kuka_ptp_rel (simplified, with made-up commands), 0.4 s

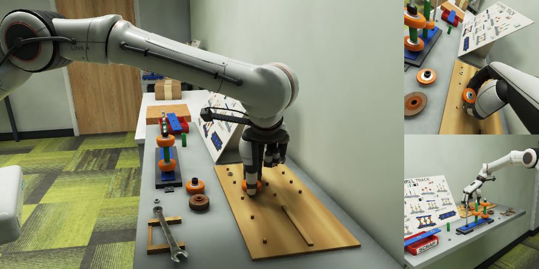R joints 35 52 55 12 87 -122, 708 -289 830, -2 -1 -100, 64 77 -2, 40, tips 22 36 177, 34 97 178, 9 97 178, -14 58 84, -30 58 76. Torso joints 406. Base. Camera 313 -785 1192, 43 83 -35, 88 -47 -2

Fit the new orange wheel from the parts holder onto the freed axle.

PTP_REL {A1 -0.27, A2 -2.35, A3 0.54, A4 -0.93, A5 1.63, A6 0.71}
GRIP(25.3)
SET_ring({ring_x -0.8, ring_y 1.0, ring_z -3.3})
SET_little({little_x -0.6, little_y 1.3, little_z -3.5})
